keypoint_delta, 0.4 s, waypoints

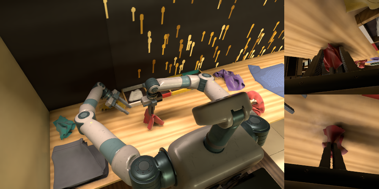R 53 965 727, 0 100 0, 92 0 39, 6. L -106 1004 784, 74 65 -20, 25 0 97, 50. Base. Camera 1097, -1 73 68, 100 1 0

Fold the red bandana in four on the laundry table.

R508458520507500506494499510 L490462493479522515487521514 B500500500
